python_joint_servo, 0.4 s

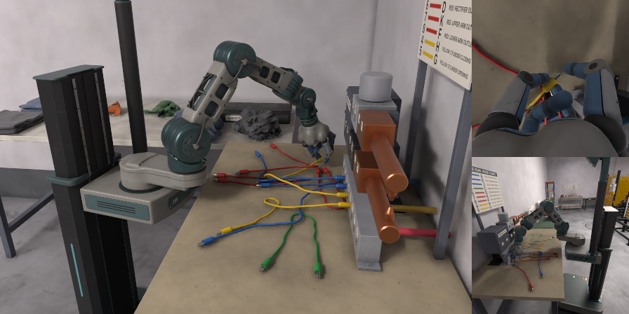R joints 4 -57 31 97 -1 29 88, 540 403 39, 24 33 -91, 82 -58 0, 12, tips 0 -15 160, 45 0 157, 0 16 158, 23 0 98. Torso joints 554. Base. Camera 758 -962 601, -35 86 -38, 93 36 -2
arm.servo_j([0.077, -0.988, 0.537, 1.685, -0.021, 0.499, 1.539])
arm.gripper.move(0.012)
arm.move_thumb(0.000, -0.015, 0.160)
arm.move_index(0.045, 0.000, 0.157)
arm.move_middle(0.000, 0.016, 0.158)
arm.move_ring(0.023, 0.000, 0.098)
torso.move(0.554)
base.move(0.000, 0.000, 0.000)

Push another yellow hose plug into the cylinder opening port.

arm.servo_j([0.075, -0.971, 0.545, 1.660, -0.066, 0.537, 1.467])
arm.gripper.move(0.000)
arm.move_thumb(0.000, -0.013, 0.159)
arm.move_index(0.046, 0.000, 0.157)
arm.move_middle(0.001, 0.013, 0.157)
arm.move_ring(0.023, 0.000, 0.099)
